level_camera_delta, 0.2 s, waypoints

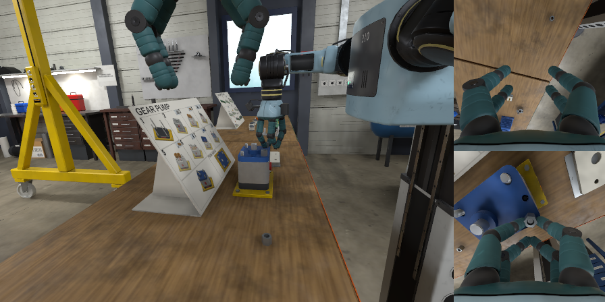R 129 170 661, 0 100 0, 66 0 75, 12, tips 17 -11 130, 19 17 131, -19 7 130, -19 -3 130. L -23 -16 236, 0 100 0, 100 0 6, 57, tips 18 37 131, 19 -36 131, -19 -37 131, -19 37 131. Base. Camera 294, -1 27 96, 100 5 0

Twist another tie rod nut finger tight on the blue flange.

R498498503499500500503t500497500i500503500m500503500r500497500 L499500502500501500501t500501500i500500500r500501500 B500500500
